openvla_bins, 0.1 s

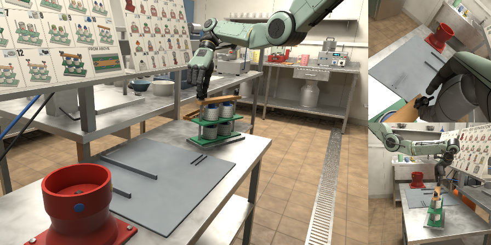R 71 -124 1047, -3 95 31, -46 26 -85, 13, tips 19 33 149, 21 79 150, 8 52 89, -13 49 79. Base. Camera 442, 4 -95 -31

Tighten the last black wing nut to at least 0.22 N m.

128 130 129 128 128 128 28 128 128 128 128 128 128 128 128 128 128 128 128 128 128 128
